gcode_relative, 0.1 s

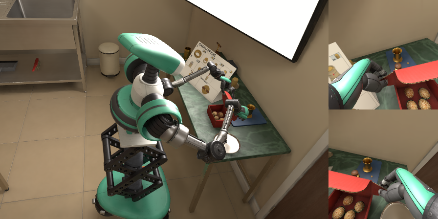R 622 12 904, 9 41 -91, 98 -22 0, 0, tips 15 39 124, 23 51 125, 6 51 125, -10 40 61, -21 40 55. L 635 218 903, 4 -37 -93, -99 -11 0, 0, tips 14 -39 124, 24 -51 125, 4 -51 125, -10 -40 59, -21 -39 53. Base. Camera -182 -894 1920, 24 69 -68, 96 -25 10

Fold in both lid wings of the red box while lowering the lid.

T1 G91 G1 X-3.8 Y1.3 Z0.1 A0.0 B-0.4 C-6.7 S0.0
T1 M100 (ring) 0.0 1.0 -1.0
T1 M100 (little) -0.4 -0.2 -1.6
T2 G91 G1 X-4.0 Y-1.1 Z-0.1 A-0.3 B-0.5 C6.9 S0.0
